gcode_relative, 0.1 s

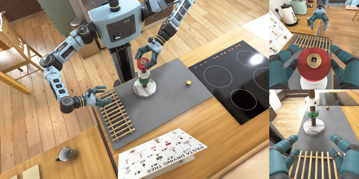R 458 -280 220, -9 86 -50, 100 8 -4, 68, tips 19 -42 131, 19 42 131, -19 42 131, -19 -42 131. L 428 -13 325, 19 -84 -50, -98 -22 0, 66, tips 19 41 131, 19 -41 131, -19 -42 131, -19 42 131. Base. Camera 886 -229 939, -46 14 -88, 44 89 -9

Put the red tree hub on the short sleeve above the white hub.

T1 G91 G1 X0.0 Y0.0 Z0.0 A0.0 B0.0 C0.0 S68.7
T2 G91 G1 X0.0 Y0.0 Z0.0 A0.0 B0.0 C0.0 S66.1
